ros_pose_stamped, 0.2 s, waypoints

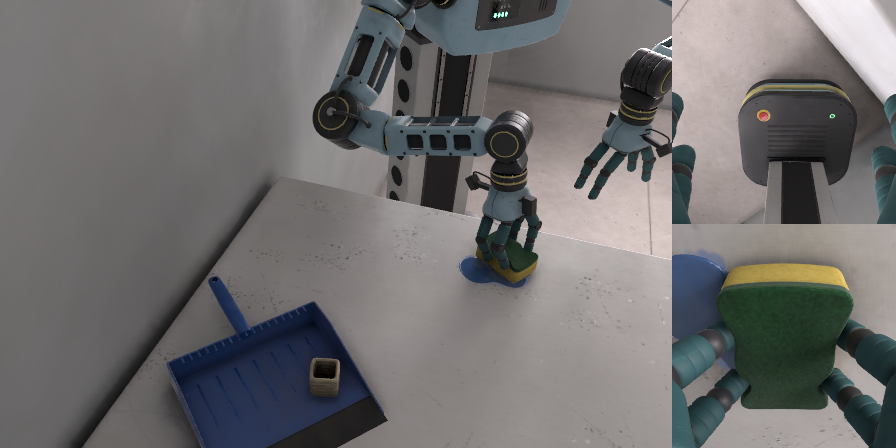R 447 -214 30, 20 5 -98, -22 98 0, 46, tips 19 -30 132, 19 32 132, -19 31 132, -19 -31 132. L 410 52 82, 0 0 -100, 0 -100 0, 112, tips 19 66 131, 19 -66 131, -19 -66 131, -19 66 131. Camera 1074 -856 789, -69 33 -64, 43 90 0
right_pose: {position: {x: 0.4469, y: -0.2136, z: 0.0298}, orientation: {x: -0.110, y: 0.988, z: 0.013, w: 0.103}}
right_gripper: {position: 0.0456}
right_thumb: {thumb_x: 0.0185, thumb_y: -0.0300, thumb_z: 0.1318}
right_index: {index_x: 0.0186, index_y: 0.0319, index_z: 0.1316}
right_middle: {middle_x: -0.0186, middle_y: 0.0311, middle_z: 0.1317}
right_ring: {ring_x: -0.0186, ring_y: -0.0309, ring_z: 0.1316}
left_pose: {position: {x: 0.4102, y: 0.0515, z: 0.0819}, orientation: {x: -1.000, y: 0.000, z: 0.001, w: 0.001}}
left_gripper: {position: 0.1117}
left_thumb: {thumb_x: 0.0186, thumb_y: 0.0661, thumb_z: 0.1310}
left_index: {index_x: 0.0186, index_y: -0.0661, index_z: 0.1310}
left_middle: {middle_x: -0.0186, middle_y: -0.0661, middle_z: 0.1310}
left_ring: {ring_x: -0.0186, ring_y: 0.0662, ring_z: 0.1310}

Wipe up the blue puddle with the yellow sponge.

right_pose: {position: {x: 0.4532, y: -0.2182, z: 0.0463}, orientation: {x: -0.110, y: 0.988, z: 0.013, w: 0.103}}
right_gripper: {position: 0.0303}
right_thumb: {thumb_x: 0.0185, thumb_y: -0.0258, thumb_z: 0.1311}
right_index: {index_x: 0.0186, index_y: 0.0262, index_z: 0.1308}
right_middle: {middle_x: -0.0186, middle_y: 0.0270, middle_z: 0.1313}
right_ring: {ring_x: -0.0186, ring_y: -0.0265, ring_z: 0.1308}
left_pose: {position: {x: 0.4101, y: 0.0515, z: 0.0822}, orientation: {x: -1.000, y: 0.000, z: 0.001, w: 0.000}}
